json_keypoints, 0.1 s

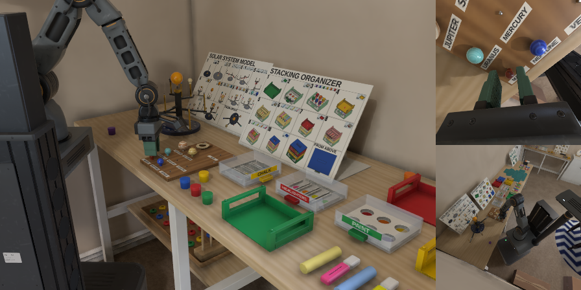R 116 -319 807, 0 0 -100, -100 5 0, 27. Base. Camera -1048 -607 1285, 93 6 -37, 5 -100 -2
{"arm": {"points": [116.6, -319.6, 927.2, 140.0, -320.4, 807.2, 92.8, -318.2, 807.3]}, "base": [0.0, 0.0, 0.000]}

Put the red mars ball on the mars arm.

{"arm": {"points": [115.5, -319.2, 923.2, 139.0, -320.1, 803.2, 91.8, -318.0, 803.2]}}
